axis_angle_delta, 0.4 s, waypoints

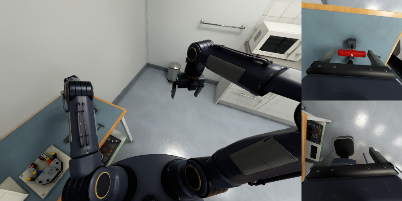R 395 -207 370, 0 0 -100, 0 -100 0, 110. L 586 438 111, 0 0 -100, -50 -87 0, 104. Base. Camera 49 -6 774, 62 -5 -78, -8 -100 0

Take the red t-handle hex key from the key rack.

right position: 0.0 0.0 0.0; rotation: 0.17 -0.99 0.02 0.1
left position: 0.0 0.0 -1.2; rotation: -0.07 -0.74 -0.67 0.2
base: 0.0 0.0 0.0
